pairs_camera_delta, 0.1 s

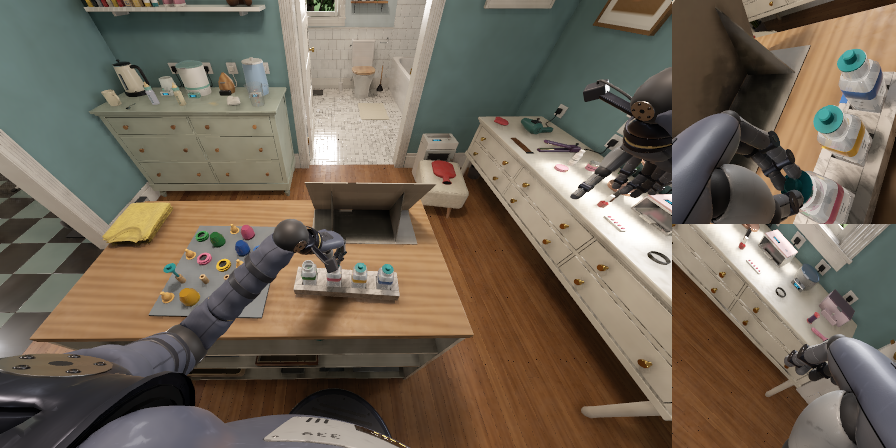R 556 -72 471, 0 68 74, 97 -17 15, 96, tips 15 -12 123, 21 106 124, 4 106 125, -13 107 122, -28 104 102. L -8 111 657, 2 69 73, -70 53 -48, 7, tips 15 -36 124, 24 -59 125, 7 -57 125, -10 -42 57, -22 -41 52. Base. Camera 705, 0 -67 -74

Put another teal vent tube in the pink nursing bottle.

R: thumb thumb_x=+0 thumb_y=+0 thumb_z=+0 | L: position x=+0 y=+5 z=+5 rotation rx=+0.1 ry=+0.0 rz=+0.0 grip=-7 thumb thumb_x=+1 thumb_y=-8 thumb_z=-3 index index_x=-1 index_y=+5 index_z=-2 middle middle_x=+0 middle_y=+3 middle_z=-1 ring ring_x=+0 ring_y=+1 ring_z=+1 little little_x=+0 little_y=+0 little_z=+0 | base forward=+0 left=+0 turn_left=+0.0
